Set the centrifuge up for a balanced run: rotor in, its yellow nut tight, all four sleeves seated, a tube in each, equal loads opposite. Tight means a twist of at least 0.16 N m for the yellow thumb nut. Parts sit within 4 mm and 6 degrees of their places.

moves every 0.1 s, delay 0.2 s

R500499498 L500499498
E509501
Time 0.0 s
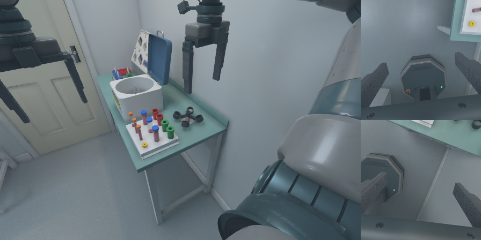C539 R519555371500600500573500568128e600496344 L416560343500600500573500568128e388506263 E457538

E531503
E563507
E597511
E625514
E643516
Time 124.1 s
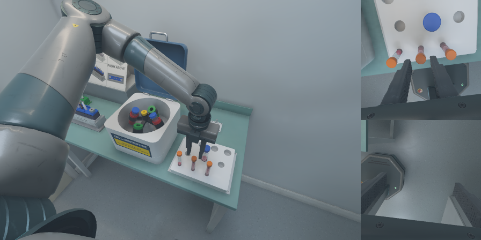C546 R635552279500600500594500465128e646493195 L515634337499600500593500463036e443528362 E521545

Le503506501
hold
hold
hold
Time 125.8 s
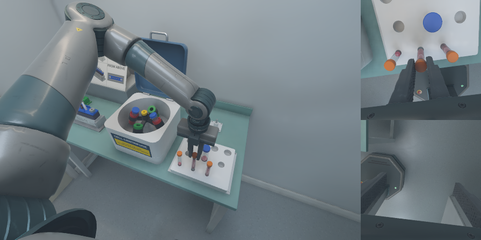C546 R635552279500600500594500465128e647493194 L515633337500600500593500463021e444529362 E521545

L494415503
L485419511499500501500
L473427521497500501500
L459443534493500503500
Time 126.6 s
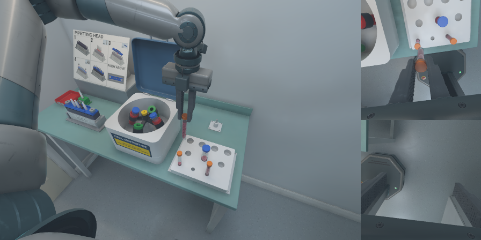C546 R635552279500600500594500465128e647493195 L502590349498600493593499463021e422507353 E521545

L433502556489500506500
L433503556490501506500
L433503556490500506500
L437507552490500505500e494518504
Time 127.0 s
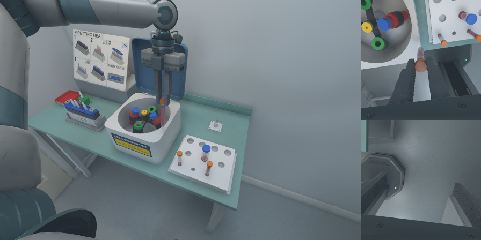C546 R635552279500600500594500465128e647493195 L483589366493598479593499463021e409513351 E521545

L444515545489500506500
L455525534490500505500
L468536522492501505500
L480539511495501504500
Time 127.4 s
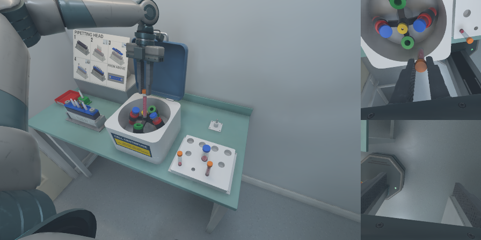C546 R635552279500600500594500465128e647493194 L464592382489594467593498463021e405520351 E521545

L489535504497500503500
L494524500498500502500
hold
hold
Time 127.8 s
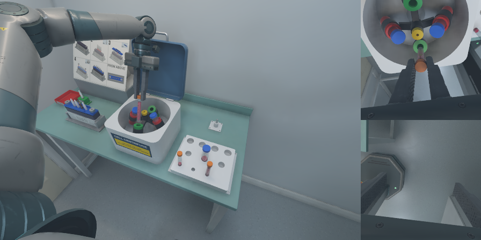C546 R635552278500600500594500465128e647493194 L457603386485591461593500462021e407527354 E521545

hold
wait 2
L500503497
L500507495
L499511493e500504501
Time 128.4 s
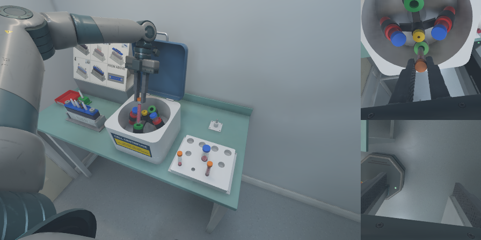C546 R635552278500600500594500465128e647493194 L457605386484591461593500462021e407529355 E521545

L497515492e499505501
L495521490e496507500
L494527487e494511500
L493531485e491515499
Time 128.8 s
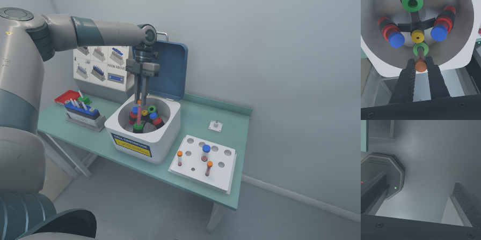C546 R635552278500600500594500465128e647493194 L457608385484591461593500462021e406530354 E521545

L493532485e492514499
L494529486
L495524488
L496518491
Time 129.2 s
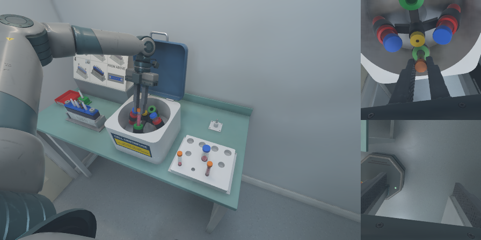C546 R635552279500600500594500465128e647493194 L455617381484591461593500462021e404533354 E521545

L497513493
hold
hold
hold
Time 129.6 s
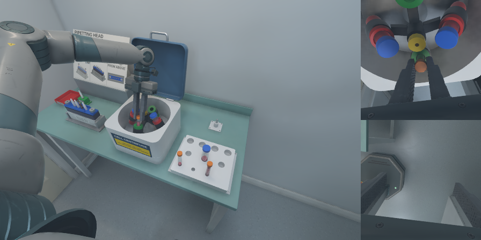C546 R635552279500600500594500465128e647493194 L454624378484591461593500462021e402536354 E521545

hold
L499500499499500500511
hold
hold
L500499499
